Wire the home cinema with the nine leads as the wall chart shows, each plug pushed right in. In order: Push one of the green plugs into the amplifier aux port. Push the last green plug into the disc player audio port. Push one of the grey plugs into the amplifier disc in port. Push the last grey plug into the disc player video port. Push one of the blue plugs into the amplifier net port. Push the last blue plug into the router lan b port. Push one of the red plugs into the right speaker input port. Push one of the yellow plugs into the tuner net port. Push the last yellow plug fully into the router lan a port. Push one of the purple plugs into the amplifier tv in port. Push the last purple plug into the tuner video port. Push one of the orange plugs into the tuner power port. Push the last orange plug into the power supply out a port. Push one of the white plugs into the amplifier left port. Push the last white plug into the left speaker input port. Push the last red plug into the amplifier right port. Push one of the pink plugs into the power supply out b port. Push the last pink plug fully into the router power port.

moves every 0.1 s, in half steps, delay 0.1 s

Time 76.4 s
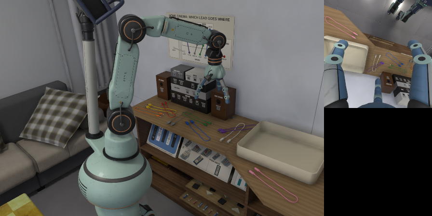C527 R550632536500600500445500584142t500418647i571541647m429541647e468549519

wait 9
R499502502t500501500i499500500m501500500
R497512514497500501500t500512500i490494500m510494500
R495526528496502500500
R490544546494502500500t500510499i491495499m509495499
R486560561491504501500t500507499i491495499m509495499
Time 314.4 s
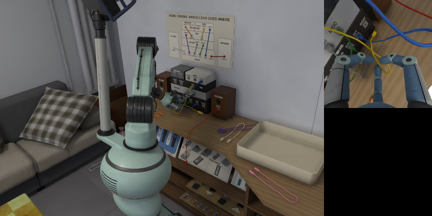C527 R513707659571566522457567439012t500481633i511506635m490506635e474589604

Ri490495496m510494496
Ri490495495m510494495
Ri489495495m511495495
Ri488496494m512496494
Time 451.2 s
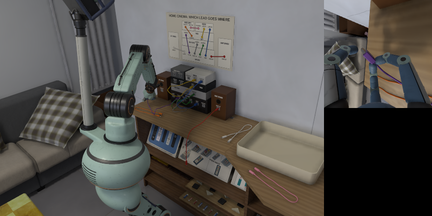C527 R457718719480577561522564427034t500444645i508496632m494491629e462604626

hold
hold
R503500499498496504500
R502502494497492507500
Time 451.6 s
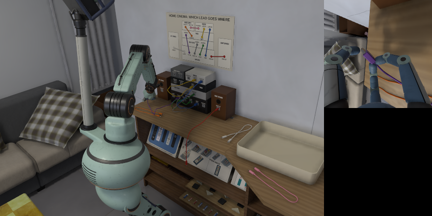C527 R457718719479577561522564427033t500446645i508496632m494491629e462604626

R504506491494488509500
R504508491490486509500
R505508489485482509500
R505508487481480505500
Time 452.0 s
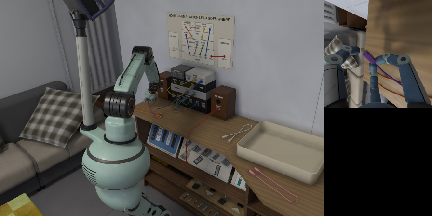C527 R458720717468579552526561425033t500446645i508496632m494491629e466607626

R505508487477480499500
R505506487473482493500
R503508488471484486500
R502508490473486482500
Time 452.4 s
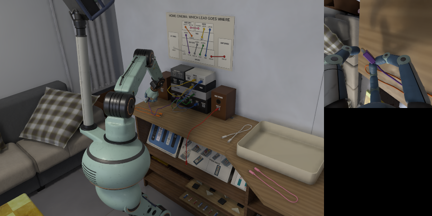C527 R459721714465587534537547420033t500446645i508496632m494491629e466610627

R502512490474490479500
R502518490477492478500
R500522494483494482500
R500524494490498487500
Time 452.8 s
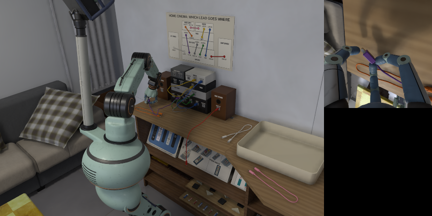C527 R459725711477596514549524416033t500446645i508496632m494491629e461617630

R502522496493500491500
R499516497
hold
R500502500
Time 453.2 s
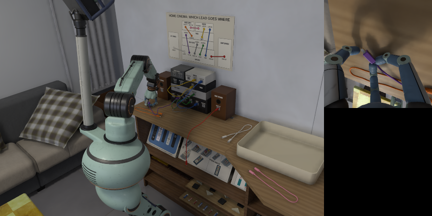C527 R460729710481598511550519416033t500446645i508496632m494491629e460620631

hold
hold
R504488502t500524492i490501490m509511494
R509476504t500521490i524522503m473529505
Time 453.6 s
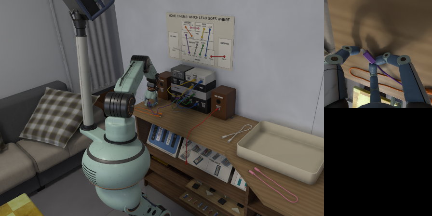C527 R460728710481598511550520416029t500452644i508497632m494492629e460620631

R509468504t500511497i539532510m458538512
R506468502t500494504i541530508m455537509
R501474498503510497500t500493506i517512507m483512507
R498482495507520494500i498498503m503497503
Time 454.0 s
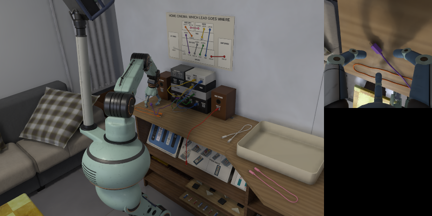C527 R461722711481598512549520415080t500460642i544528641m455529641e460617630

R496484494509524493500t500498502i491492502m511491502
R496484494507524492500t500500499i493494501m508493501
R496486494507522494500t500500499
R497490497507516494500
